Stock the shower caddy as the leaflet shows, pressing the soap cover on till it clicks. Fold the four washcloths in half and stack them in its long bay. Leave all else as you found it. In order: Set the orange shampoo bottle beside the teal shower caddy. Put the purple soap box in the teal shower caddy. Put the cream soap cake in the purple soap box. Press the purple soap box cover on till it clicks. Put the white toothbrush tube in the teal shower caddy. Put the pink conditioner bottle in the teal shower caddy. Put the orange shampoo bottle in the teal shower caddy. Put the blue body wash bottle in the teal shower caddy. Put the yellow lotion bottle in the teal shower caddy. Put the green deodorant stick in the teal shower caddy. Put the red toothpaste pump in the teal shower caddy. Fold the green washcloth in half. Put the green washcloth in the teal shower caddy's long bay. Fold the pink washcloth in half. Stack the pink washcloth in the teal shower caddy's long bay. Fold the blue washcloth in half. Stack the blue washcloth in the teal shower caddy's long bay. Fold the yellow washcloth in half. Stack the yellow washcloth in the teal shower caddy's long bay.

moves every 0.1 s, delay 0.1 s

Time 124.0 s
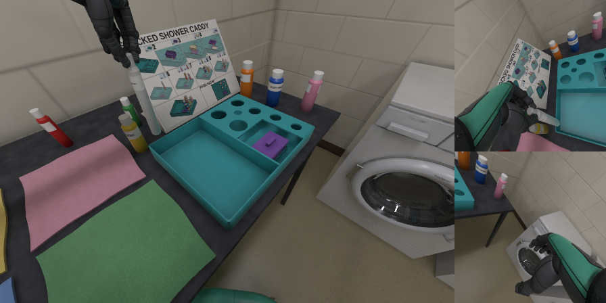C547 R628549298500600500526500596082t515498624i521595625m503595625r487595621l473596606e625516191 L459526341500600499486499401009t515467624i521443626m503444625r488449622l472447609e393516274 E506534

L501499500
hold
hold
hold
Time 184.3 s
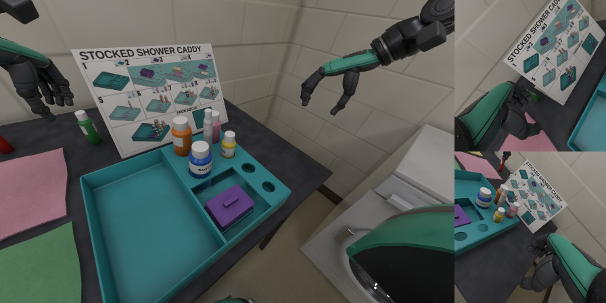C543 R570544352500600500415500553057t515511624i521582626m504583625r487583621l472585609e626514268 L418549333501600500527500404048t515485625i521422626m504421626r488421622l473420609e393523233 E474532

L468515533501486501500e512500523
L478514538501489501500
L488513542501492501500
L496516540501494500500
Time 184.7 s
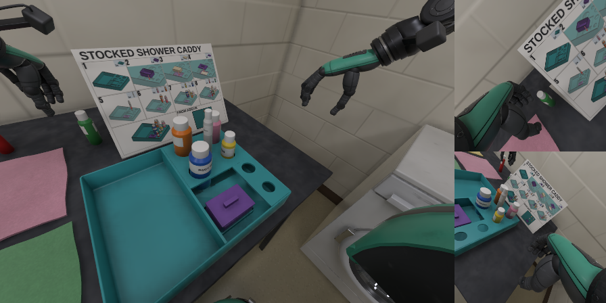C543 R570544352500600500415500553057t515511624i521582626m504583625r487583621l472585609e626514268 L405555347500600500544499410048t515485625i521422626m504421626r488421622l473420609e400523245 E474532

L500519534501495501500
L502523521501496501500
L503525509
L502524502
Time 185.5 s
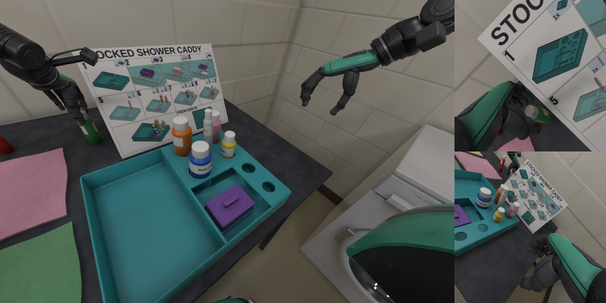C543 R570544352500600500415500553057t515511624i521582626m504583625r487583621l472585609e626514268 L405571359500600500550500414048t515485625i521422626m504421626r488421622l473420609e406530253 E474532

hold
Lt500495500i500503500m500503500r500503500l500503500
Lt500493500i500506500m500506500r500505500l500505500
Lr500505500
Lt500495500i500506500m500506500r500505500l500505500
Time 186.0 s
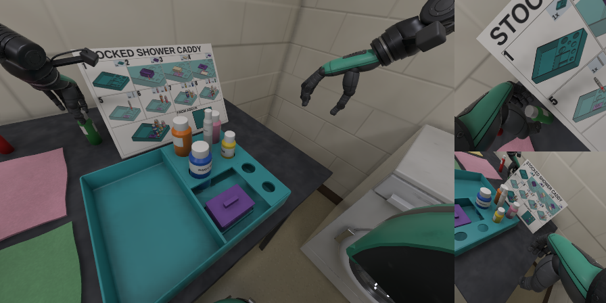C543 R570544352500600500415500553057t515511624i521582626m504583625r487583621l472585609e626514268 L405571359500600500550500414040t515480625i521426626m504425626r488425622l473423609e406530253 E474532

Lt500496500i500506500m500506500r500505500l500505500
Lt500496500i500506500m500506500r500505500l500505500
Lt499496500i500506500m500506500r500505500l500505500
Lt499495500i500506500m500506500r500505500l500505500
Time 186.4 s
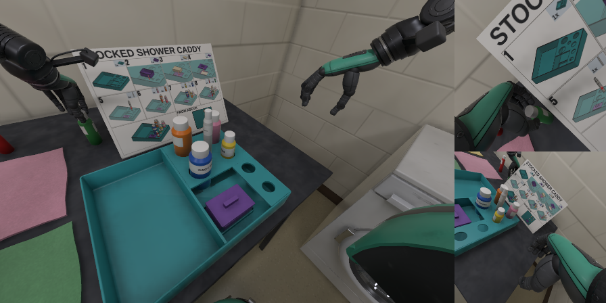C543 R570544352500600500415500553057t515511624i521582626m504583625r487583621l472585609e626514268 L405571359500600500550500414028t516475625i521433626m504432626r488430622l473429609e406530253 E474532

Lt500495500i500506500m500506500r500505500l500505500
Lt500495500i500506500m500506500r500505500l500505500
Lt500499499i500502499m500501499r500506500l500505500
Lt501492498i499504499m500502499r500508500l500507500
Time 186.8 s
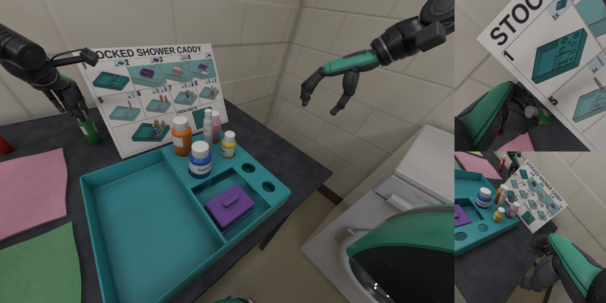C543 R570544352500600500415500553057t515511624i521582626m504583625r487583621l472585609e626514268 L405571359500600501550501414020t515472625i522438626m504438626r488437622l473435609e406530253 E474532

Lt501485495i499506497m500503498
Lt502481494i499509497m500504498
Lm500505498
Li500511497m501506498l500501500
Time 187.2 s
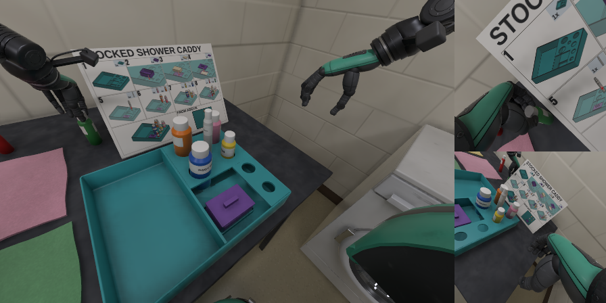C543 R570544352500600500415500553057t515511624i521582626m504583625r487583621l472585609e626514268 L405571359500600500550500414017t515470624i521438626m504437625r488444622l473441609e406530253 E474532

Lt501485496
hold
hold
L499487498500501500500e499491498
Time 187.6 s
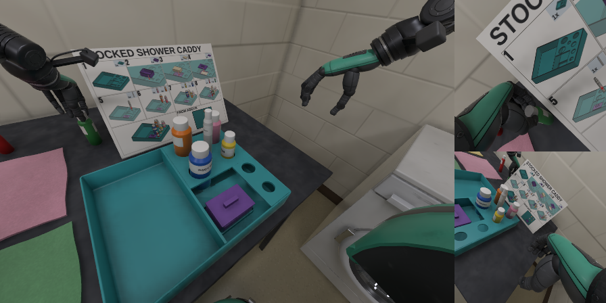C543 R570544352500600500415500553057t515511624i521582626m504583625r487583621l472585609e626514268 L405571359500600500550500414017t515470624i522438626m504437626r488444622l473442609e406530253 E474532

L499475494500502500500
L499467482500504500500
L501468470500507500500
L509472463500510500500
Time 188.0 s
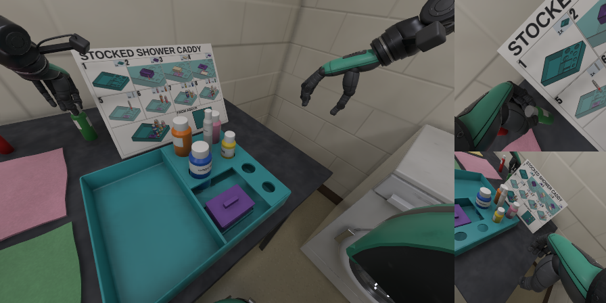C543 R570544352500600500415500553057t515511624i521582626m504583625r487583621l472585609e626514268 L405561354500600501546501411017t515470624i522438626m505437626r488444622l473442609e401525247 E474532

L518478461499513499500
L527484462499515499500e483494472
L533488464499516500500
L537492465499517500500
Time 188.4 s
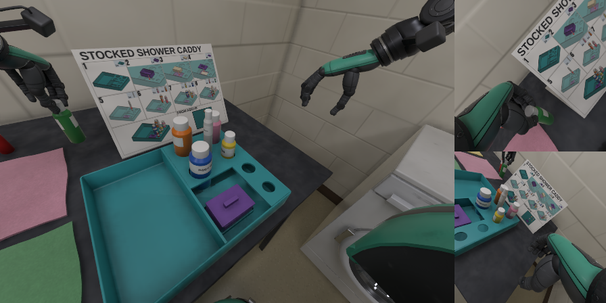C543 R570544352500600500415500553057t515511624i521582626m504583625r487583621l472585609e626514268 L413553339500600501529501404017t515470624i522438626m505437626r488444622l473442609e393523234 E474532

L538495466499517499500
L539498467499515499500
L540499468499512499500
L542499471500511499500e498497493
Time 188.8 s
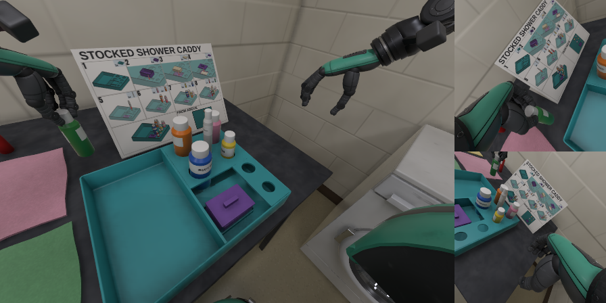C543 R570544352500600500415500553057t515511624i521582626m504583625r487583621l472585609e626514268 L430551324500600501507501400017t515470624i522438626m505437626r488444622l473442609e390524227 E474532

L544499472500511500500e500495497
L544499474499510500500e501495501
L545499475499510499500
L546500478499510499500
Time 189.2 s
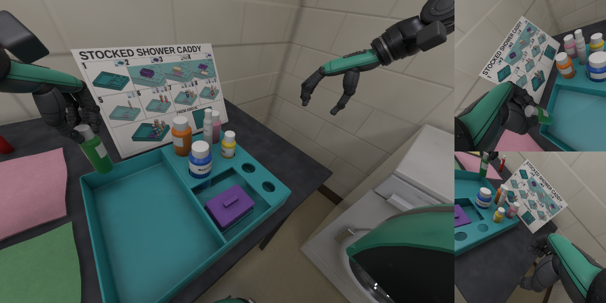C543 R570544352500600500415500553057t515511624i521582626m504583625r487583621l472585609e626514268 L448551313500600501492500400017t515470624i522438626m505437626r488444622l473442609e390522227 E474532

L548499480500510500500
L549500482500511500500
L549500484499511499500t503484495m500507497
L549500488499512499500e515493525
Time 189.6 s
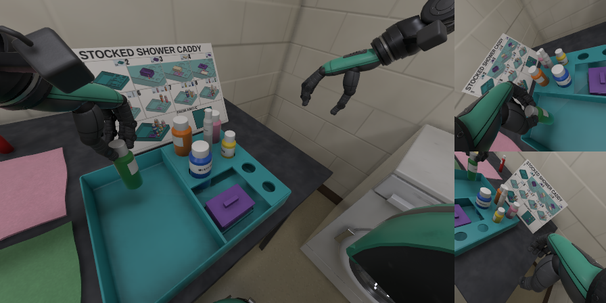C543 R570544352500600500415500553057t515511624i521582626m504583625r487583621l472585609e626514268 L468551305500600501476500403017t515470624i522438626m504437626r488444622l473442609e394521235 E474532

L550499493500513500500e519490528
L551499499500513500500
L551500503500513499500
L550500508500513499500
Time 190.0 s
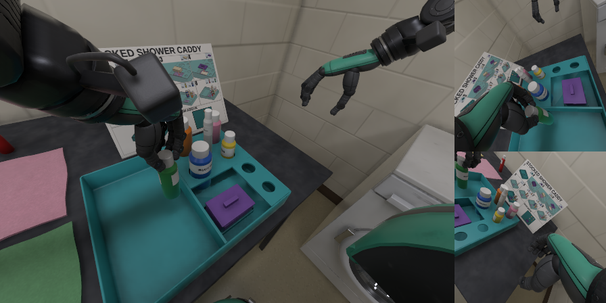C543 R570544352500600500415500553057t515511624i521582626m504583625r487583621l472585609e626514268 L490551303500600500459500409017t516470624i522438626m504437625r488444622l473442609e404518249 E474532

L548500512500513500500
L546500518500514500500e535498529
L544500524501514499500
L539500529501513499500
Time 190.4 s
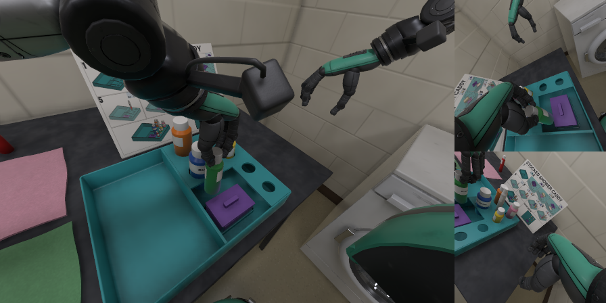C543 R570544352500600500415500553057t515511624i521582626m504583625r487583621l472585609e626514268 L510551309499600499441499419017t516470624i522438626m504437625r488444622l473442609e419517262 E474532

L533501530501512499500
L527502529501511499500
L522503527501509499500
L517503524501507499500e523503509
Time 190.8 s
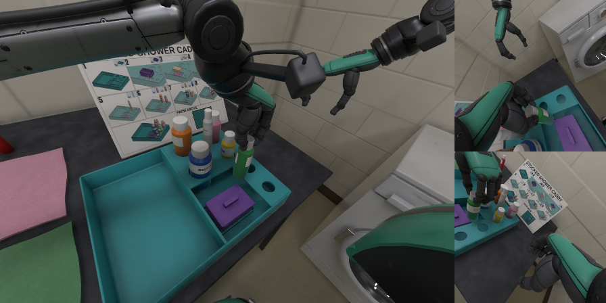C543 R570544352500600500415500553057t515511624i521582626m504583625r487583621l472585609e626514268 L524552321500600499428499431017t516470624i522438626m504437625r488444622l473442609e433521269 E474532

L512502520501506499500e518499506
L506500513t501485495i498511496e509496502
hold
hold
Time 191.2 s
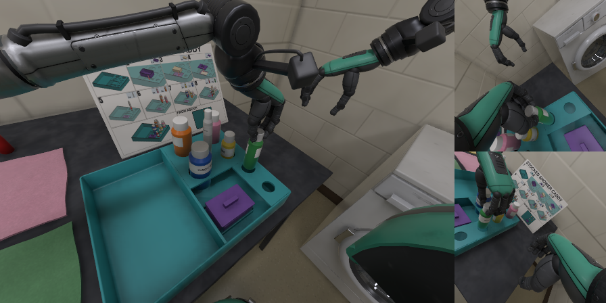C543 R570544352500600500415500553057t515511624i521582626m504583625r487583621l472585609e626514268 L529553328500600500423500436017t516470624i521438626m504438625r488444622l473442609e438520271 E474532

hold
L500502500
L500504500e499496499
L500505500501500500500e498493498
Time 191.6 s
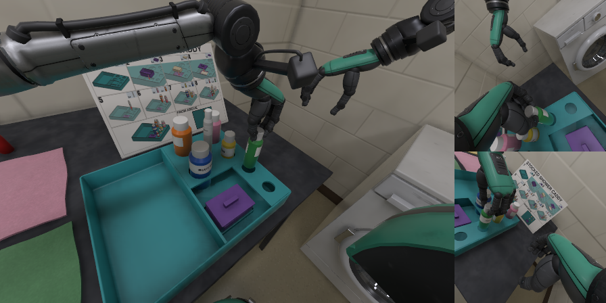C543 R570544352500600500415500553057t515511624i521582626m504583625r487583621l472585609e626514268 L529553328501600500424501436017t516470624i521439625m504438625r488444622l473442609e437519271 E474532

L499503500e498493498
L499503500e498494498
L499503500e498495498
Le499498499
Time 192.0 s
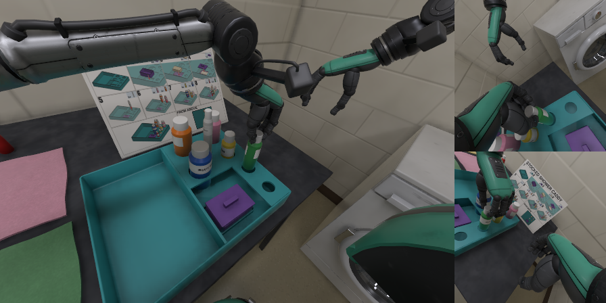C543 R570544352500600500415500553057t515511624i521582626m504583625r487583621l472585609e626514268 L528555328501600501424501436017t516470624i521439625m504438625r488444622l473442609e437516270 E474532

Lt500484496
hold
hold
L501500500
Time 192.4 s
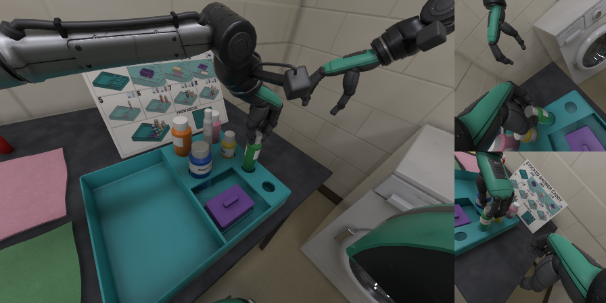C543 R570544352500600500415500553057t515511624i521582626m504583625r487583621l472585609e626514268 L528556328501600501424501436017t514470624i521439625m504438625r488444622l473442609e437517270 E474532

L501501500
L501503500
L500503500
L500503499
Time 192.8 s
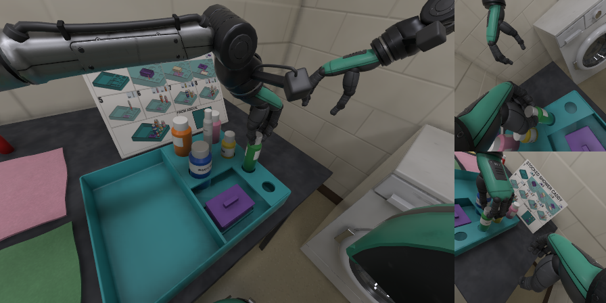C543 R570544352500600500415500553057t515511624i521582626m504583625r487583621l472585609e626514268 L529557329501600501424501436017t514471624i521439625m504438625r488444622l473442609e437517270 E474532

L500504499
L500505500
L500504500
L500502500
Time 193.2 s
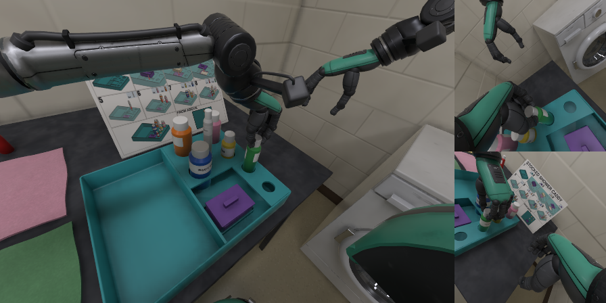C543 R570544352500600500415500553057t515511624i521582626m504583625r487583621l472585609e626514268 L529559329501600501424501436017t514471624i521439625m504438625r488444622l473442609e437518270 E474532

hold
hold
L500503499
L500507499
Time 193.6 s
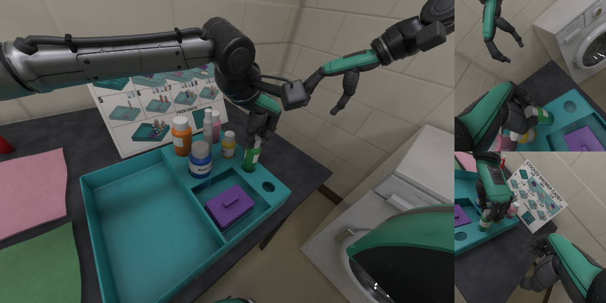C543 R570544352500600500415500553057t515511624i521582626m504583625r487583621l472585609e626514268 L529560328501600501424501436017t514471624i521439625m504438625r488444622l473442609e437518270 E474532

L500511500
L500512500e499502500
L500512499
L500511500
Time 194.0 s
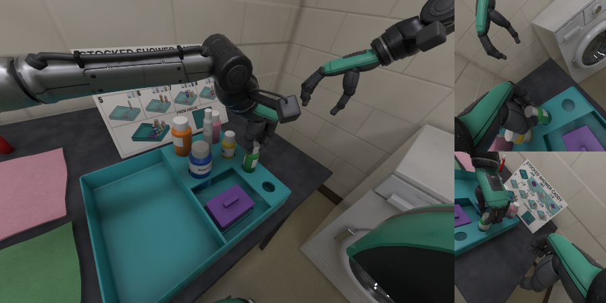C543 R570544352500600500415500553057t515511624i521582626m504583625r487583621l472585609e626514268 L529565328501600501424501436017t514471624i521439625m504438625r488444622l473442609e436520270 E474532

L500511500
L500509500
L500506499
L500504499
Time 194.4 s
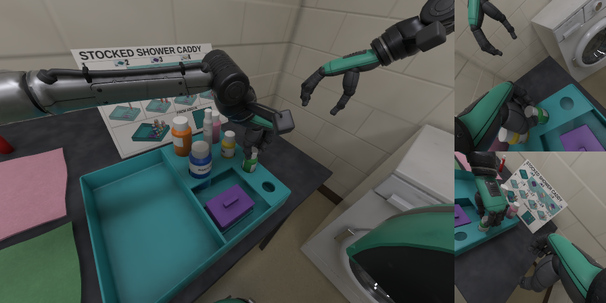C543 R570544352500600500415500553057t515511624i521582626m504583625r487583621l472585609e626514268 L529569328501600501424501436017t514471624i521439625m504438625r488444622l473442609e436522271 E474532

L500503500
L500503500
L500502500
hold
